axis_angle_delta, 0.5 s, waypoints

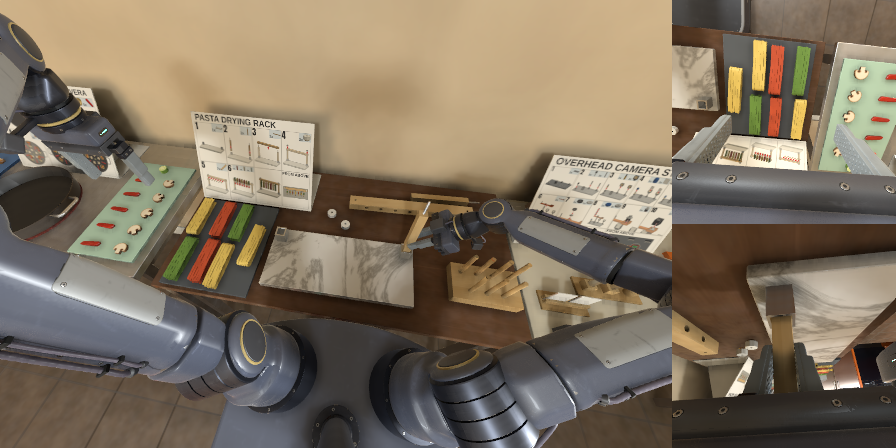R 431 -155 106, 0 71 -71, -100 0 0, 21. L 329 500 374, 0 0 -100, 0 100 0, 110. Base. Camera 42 11 732, 55 9 -83, 16 -99 0

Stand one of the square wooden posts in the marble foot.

right position: 0.0 0.1 -1.2; rotation: 0.84 0.53 -0.10 0.2; gripper: 4.4
left position: 0.0 0.0 0.0; rotation: -0.16 -0.99 -0.03 0.1
base: 0.0 0.0 0.0
